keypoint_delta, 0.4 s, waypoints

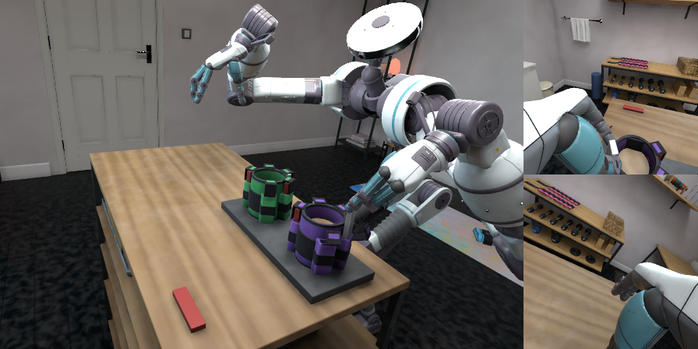R -110 204 1059, 0 100 0, -94 0 -33, 119, tips 21 -13 152, 30 130 154, 6 130 155. L 214 287 586, -50 82 27, 48 0 88, 9, tips 21 -36 153, 24 -76 155, 9 -55 79. Camera 463, 4 39 92, 100 -10 0

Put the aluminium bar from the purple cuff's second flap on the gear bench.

R500500500 L488442495503505492511505509t503477493i504524491m500500500
